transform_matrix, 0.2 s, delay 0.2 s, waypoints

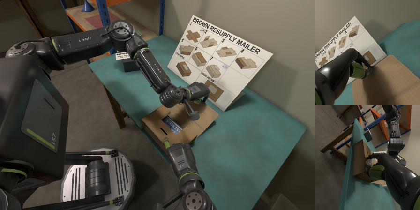R 458 -140 50, 31 38 -87, -17 93 34, 0, tips 33 78 94, 29 110 121, 6 40 64, -10 38 59, -22 38 54. L 653 50 69, 44 12 -89, -85 -25 -46, 0, tips 16 -40 124, 18 -54 125, 6 -43 69, -9 -40 61, -21 -40 55. Base. Camera 326 -287 591, 18 57 -80, 96 -27 3
right matrix: -0.937 -0.170 0.306 0.458 -0.045 0.926 0.376 -0.140 -0.347 0.338 -0.875 0.050; gripper: 0.000; thumb: 0.033 0.078 0.094; index: 0.029 0.110 0.121; middle: 0.006 0.040 0.064; ring: -0.010 0.038 0.059; little: -0.022 0.038 0.054
left matrix: 0.278 -0.852 0.443 0.653 -0.960 -0.249 0.124 0.050 0.005 -0.460 -0.888 0.069; gripper: 0.000; thumb: 0.016 -0.040 0.124; index: 0.018 -0.054 0.125; middle: 0.006 -0.043 0.069; ring: -0.009 -0.040 0.061; little: -0.021 -0.040 0.055
base: 0.000 0.000 0.000

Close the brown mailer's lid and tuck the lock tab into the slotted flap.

right matrix: -0.933 -0.173 0.316 0.458 -0.063 0.942 0.330 -0.144 -0.354 0.288 -0.890 0.037; thumb: 0.033 0.078 0.095; index: 0.030 0.083 0.127; middle: 0.005 0.040 0.064
left matrix: 0.272 -0.746 0.608 0.635 -0.962 -0.215 0.167 0.041 0.007 -0.630 -0.776 0.098; thumb: 0.016 -0.053 0.119; index: 0.019 -0.039 0.119; middle: 0.006 -0.044 0.065; ring: -0.010 -0.041 0.058; little: -0.021 -0.041 0.052
